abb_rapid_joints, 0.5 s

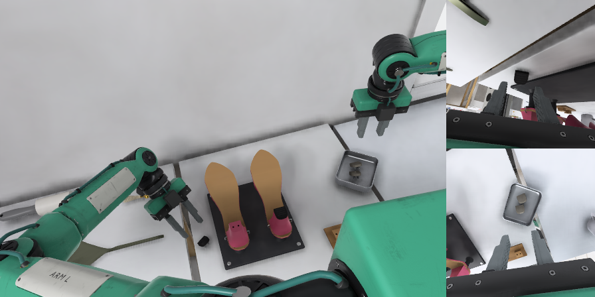R joints 88 36 -99 109 -95 81 -100, 535 -128 1002, 0 0 -100, -13 -99 0, 36. L joints 54 59 -80 84 112 -88 59, 459 355 856, -52 -44 -73, 65 -76 0, 44. Torso joints 726. Camera 30 248 1612, 66 -2 -75, -16 -98 -12
T_ROB_R: MoveAbsJ [88.2,36.3,-99.1,108.7,-95.0,80.9,-99.7], vmax, fine, tool0;
T_ROB_R: g_MoveTo 35.7;
T_ROB_L: MoveAbsJ [54.4,59.1,-80.5,84.5,112.1,-87.5,58.6], vmax, fine, tool0;
T_ROB_L: g_MoveTo 43.7;
Set_torso [725.8];

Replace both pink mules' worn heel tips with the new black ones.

T_ROB_L: MoveAbsJ [51.1,58.2,-81.1,85.9,110.6,-83.5,58.5], vmax, fine, tool0;
